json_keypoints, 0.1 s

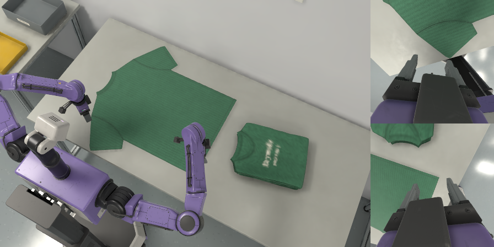R 438 -429 1048, 14 -20 -97, -88 -48 -3, 71. L 380 181 975, 0 0 -100, -51 -86 0, 72. Base. Camera -165 -651 2582, 40 21 -89, 47 -88 1
{"right": {"points": [422.2, -405.2, 1164.1, 478.5, -406.8, 1048.7, 398.3, -450.6, 1046.4]}, "left": {"points": [380.3, 180.6, 1094.6, 356.8, 141.0, 974.6, 403.8, 220.1, 974.6]}, "base": [0.0, 0.0, 0.000]}

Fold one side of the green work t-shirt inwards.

{"right": {"points": [425.1, -400.8, 1127.7, 476.2, -402.8, 1010.7, 395.2, -435.7, 1008.5]}, "left": {"points": [363.1, 162.8, 1078.8, 333.4, 130.3, 958.8, 392.9, 195.2, 958.8]}}
